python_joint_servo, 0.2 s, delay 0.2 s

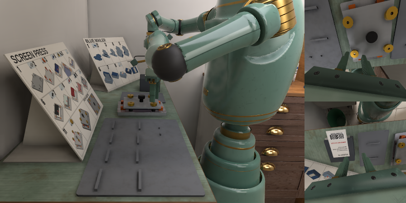R joints 75 72 -65 133 126 -119 92, 361 -299 162, 0 0 -100, -13 99 0, 40. L joints 73 18 -83 114 109 -122 -66, 365 26 73, 0 0 -100, -35 -94 0, 37. Torso joints 302. Base. Camera 429 877 334, -6 -95 -31, -100 5 5
right.servo_j([1.301, 1.257, -1.142, 2.325, 2.198, -2.070, 1.602])
right.gripper.move(0.040)
left.servo_j([1.279, 0.323, -1.455, 1.994, 1.903, -2.121, -1.146])
left.gripper.move(0.037)
torso.move(0.302)
base.move(0.000, 0.000, 0.000)

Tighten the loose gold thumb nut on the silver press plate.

left.servo_j([1.241, 0.328, -1.459, 1.978, 1.853, -2.107, -1.179])
